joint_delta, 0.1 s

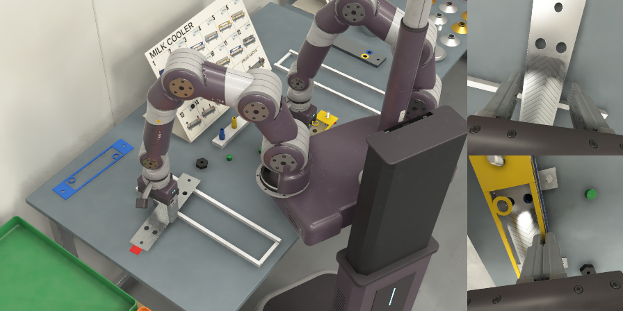R joints -44 14 35 114 0 17 109, 271 18 87, 0 0 -100, 90 43 0, 5. L joints 55 24 38 105 2 12 -115, 243 445 33, 0 -1 -100, 85 52 0, 68. Torso joints 754. Base. Camera -832 794 1445, 60 -32 -73, -46 -89 0

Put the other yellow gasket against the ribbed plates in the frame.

R500520514491499473500495 B500500500
